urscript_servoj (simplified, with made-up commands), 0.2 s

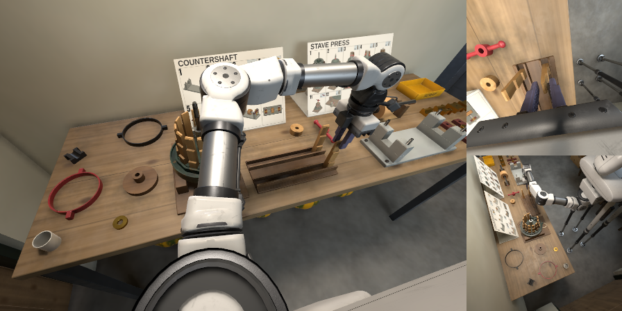R joints 10 105 93 87 75 88 -6, 574 -455 978, 0 0 -100, -100 0 0, 22. Torso joints 630. Base. Camera 245 -21 1417, 63 -17 -76, -26 -96 0
servoj([0.1728, 1.8364, 1.6194, 1.5112, 1.3028, 1.5434, -0.1015])
rq_move(204)
set_torso([0.630])
set_base([0.000, 0.000, 0.0000])

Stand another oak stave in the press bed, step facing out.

servoj([0.1728, 1.8365, 1.6193, 1.5106, 1.3025, 1.5438, -0.1005])
rq_move(251)
set_base([0.000, 0.000, 0.0001])
